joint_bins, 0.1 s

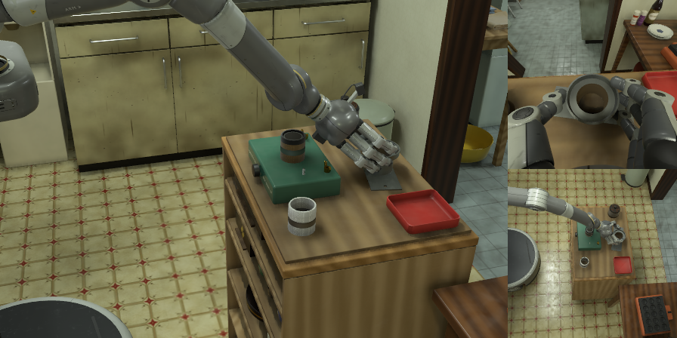R joints 30 71 20 73 30 -20 53, 887 -265 70, 76 -24 -61, -30 -95 0, 88, tips 0 -56 176, 30 39 178, 0 55 178, -30 40 177. Torso joints 833. Camera 64 -1343 803, 36 78 -51, 91 -42 0

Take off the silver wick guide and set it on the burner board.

128 128 128 128 128 128 128 154 128 127 128 128 129 128 128 129 128 128 129 128 128
